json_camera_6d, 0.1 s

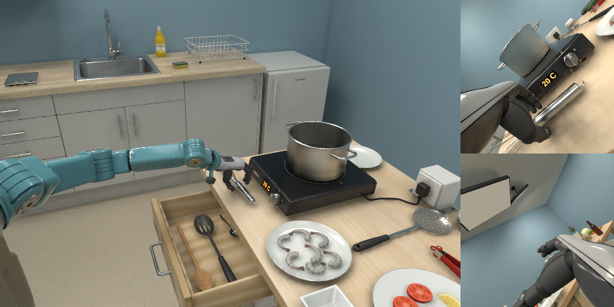R -177 219 420, 65 -42 63, 72 6 -70, 96, tips 15 -12 123, 21 106 124, 4 106 125. L 30 104 1197, 21 74 64, -86 45 -25, 38, tips 15 -21 124, 21 -73 125, 4 -75 125. Camera 832, 2 -87 -49
{"right": {"position": [-0.177, 0.219, 0.420], "rotation": [-0.259, -0.904, -0.340, 0.716, 0.057, -0.696], "gripper": 0.096, "thumb": [0.015, -0.012, 0.123], "index": [0.021, 0.106, 0.124], "middle": [0.004, 0.106, 0.125]}, "left": {"position": [0.030, 0.104, 1.197], "rotation": [0.475, 0.494, -0.728, -0.855, 0.453, -0.250], "gripper": 0.038, "thumb": [0.015, -0.021, 0.124], "index": [0.021, -0.073, 0.125], "middle": [0.004, -0.075, 0.125]}}

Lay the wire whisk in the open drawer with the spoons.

{"right": {"position": [-0.176, 0.219, 0.420], "rotation": [-0.258, -0.904, -0.340, 0.715, 0.058, -0.696], "gripper": 0.096, "thumb": [0.015, -0.012, 0.123], "index": [0.021, 0.106, 0.124], "middle": [0.004, 0.106, 0.125]}, "left": {"position": [0.030, 0.105, 1.198], "rotation": [0.475, 0.495, -0.728, -0.856, 0.453, -0.251], "gripper": 0.039, "thumb": [0.015, -0.020, 0.124], "index": [0.021, -0.074, 0.126], "middle": [0.004, -0.074, 0.125]}}
